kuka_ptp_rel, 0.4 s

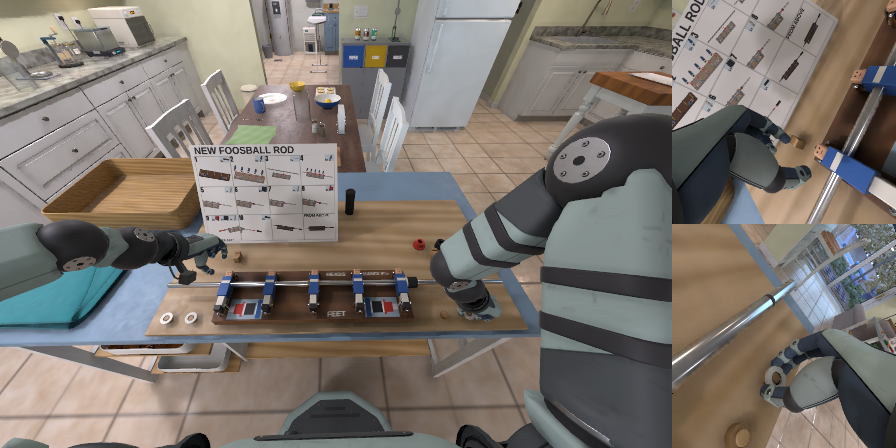R joints 135 10 11 135 51 -1 89, 344 -341 848, -1 0 -100, 1 -100 0, 21, tips 13 22 104, 20 55 106, 5 56 105, -9 34 52. L joints 162 60 13 127 35 1 -56, 446 286 937, -1 0 -100, -94 35 1, 22, tips 13 -15 104, 13 -63 105, 5 -36 62, -9 -34 55. Torso joints 679. Base. Camera 133 -1 1412, 68 -2 -74, -2 -100 0

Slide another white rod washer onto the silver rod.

R: PTP_REL {A1 7.69, A2 5.96, A3 -3.34, A4 2.90, A5 -2.18, A6 1.07, A7 -7.15}
R: GRIP(6.5)
R: SET_ring({ring_x 0.0, ring_y 0.0, ring_z -2.5})
L: PTP_REL {A1 0.12, A2 -0.01, A3 0.00, A4 0.15, A5 0.07, A6 0.07, A7 0.10}
